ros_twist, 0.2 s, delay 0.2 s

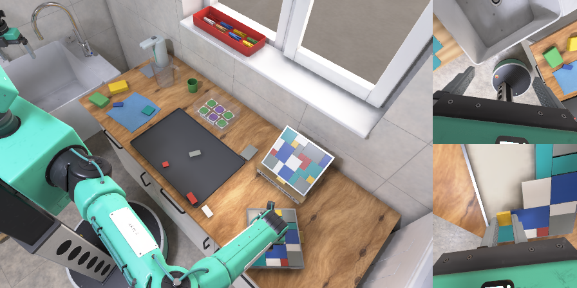R 263 -738 55, 0 0 -100, 52 -86 0, 25. L 348 506 304, 0 0 -100, 59 -80 0, 110. Base. Camera -38 -731 1065, 48 29 -83, 52 -85 0

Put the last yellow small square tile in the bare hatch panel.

right_twist: {linear: {x: -0.002, y: -0.002, z: 0.000}, angular: {x: 0.00, y: 0.00, z: 0.00}}
right_gripper: {position: 0.020}
left_twist: {linear: {x: 0.000, y: 0.000, z: 0.000}, angular: {x: 0.00, y: 0.00, z: 0.00}}
left_gripper: {position: 0.110}
cmd_vel: {linear: {x: 0.000, y: 0.000}, angular: {z: 0.00}}
